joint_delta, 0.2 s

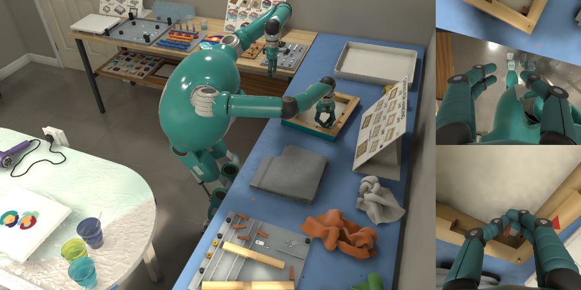R joints 109 21 -79 61 -94 82 -132, 572 59 827, 7 1 -100, 96 27 6, 0, tips 0 -5 145, 12 6 146, -12 11 148. L joints 122 71 -57 136 -56 97 7, 293 138 1052, 0 1 -100, -1 -100 -1, 40, tips 0 29 146, 12 -28 147, -12 -28 147. Torso joints 413. Base. Camera 470 -1453 2027, -21 71 -67, 97 23 -7

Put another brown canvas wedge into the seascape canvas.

R497506503504502497498500t500504499i500500500m500495498 L500500500500500500500501t500500500i500500500m500500500
